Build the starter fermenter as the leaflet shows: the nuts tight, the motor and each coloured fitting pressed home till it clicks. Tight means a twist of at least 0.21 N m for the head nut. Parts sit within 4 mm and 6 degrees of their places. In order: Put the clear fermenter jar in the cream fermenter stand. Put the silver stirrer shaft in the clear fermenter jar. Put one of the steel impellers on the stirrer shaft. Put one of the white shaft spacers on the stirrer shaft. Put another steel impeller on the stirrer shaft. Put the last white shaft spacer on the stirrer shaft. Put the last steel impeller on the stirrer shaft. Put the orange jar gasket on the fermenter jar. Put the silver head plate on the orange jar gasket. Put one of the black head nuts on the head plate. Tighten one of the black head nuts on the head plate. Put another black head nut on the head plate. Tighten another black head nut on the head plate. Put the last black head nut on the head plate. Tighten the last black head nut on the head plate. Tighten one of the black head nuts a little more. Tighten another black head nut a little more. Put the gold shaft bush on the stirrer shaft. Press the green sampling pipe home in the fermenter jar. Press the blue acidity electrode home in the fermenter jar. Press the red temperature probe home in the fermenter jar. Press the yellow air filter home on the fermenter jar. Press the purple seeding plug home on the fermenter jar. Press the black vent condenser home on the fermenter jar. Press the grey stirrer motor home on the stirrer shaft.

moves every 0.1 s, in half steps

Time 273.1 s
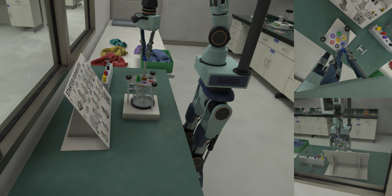C530 R505584506500600500416500554018e576476540

R500546500
R500556500
R500560500
R500556500
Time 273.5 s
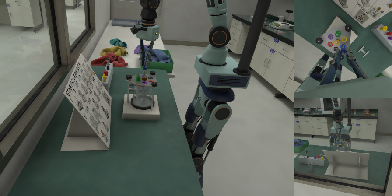C530 R505597506500600500416500554018e569478541

R500550500
R499536502
R499524502
R500516500
